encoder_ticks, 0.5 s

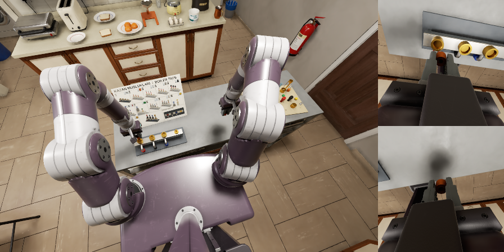R joints 26 24 34 99 1 23 -26, 381 -344 1022, 0 1 -100, 0 -100 -1, 21. L joints -2 34 25 110 1 11 0, 389 177 982, 0 0 -100, 0 -100 0, 20. Torso joints 858. Base. Camera 5 -18 1714, 45 -13 -89, -27 -96 0
2344,2321,2430,3178,2056,2312,1748,21,2027,2435,2330,3302,2064,2174,2052,20,858,0,0,2048

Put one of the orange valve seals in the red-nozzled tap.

2344,2321,2430,3178,2055,2312,1749,18,2039,2444,2331,3294,2047,2170,2055,17,858,0,0,2048
